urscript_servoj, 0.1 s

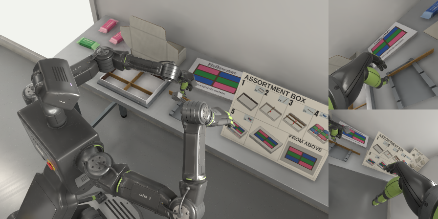R joints 98 73 -49 109 -94 104 -148, 408 -371 298, 0 0 -100, 100 0 0, 96, tips 15 -12 123, 21 106 124, 4 106 125, -13 107 122, -28 104 102. L joints 92 2 -87 67 54 -87 81, 605 -38 91, 0 0 -100, -97 -26 0, 24, tips 15 -27 124, 23 -66 125, 6 -66 125, -10 -40 66, -21 -39 60. Torso joints 383. Base. Camera -198 -866 1329, 40 50 -76, 75 -66 -3
servoj([1.7059, 1.2759, -0.8624, 1.9022, -1.6388, 1.8210, -2.5751]) # right
rq_move(0) # right
set_thumb([0.015, -0.012, 0.123]) # right
set_index([0.021, 0.106, 0.124]) # right
set_middle([0.004, 0.106, 0.125]) # right
set_ring([-0.013, 0.107, 0.122]) # right
set_little([-0.028, 0.104, 0.102]) # right
servoj([1.6016, 0.0331, -1.5266, 1.1724, 0.9468, -1.5110, 1.4081]) # left
rq_move(191) # left
set_thumb([0.015, -0.027, 0.124]) # left
set_index([0.023, -0.066, 0.125]) # left
set_middle([0.006, -0.066, 0.125]) # left
set_ring([-0.010, -0.040, 0.066]) # left
set_little([-0.021, -0.039, 0.060]) # left
set_torso([0.383])
set_base([0.000, 0.000, 0.0000])

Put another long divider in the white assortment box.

servoj([1.7047, 1.2725, -0.8605, 1.9040, -1.6401, 1.8233, -2.5715]) # right
servoj([1.5689, -0.0066, -1.5404, 1.1117, 0.9149, -1.4697, 1.4111]) # left
set_thumb([0.014, -0.027, 0.124]) # left
set_index([0.023, -0.067, 0.126]) # left
set_middle([0.007, -0.066, 0.125]) # left
set_base([0.000, 0.000, -0.0001])
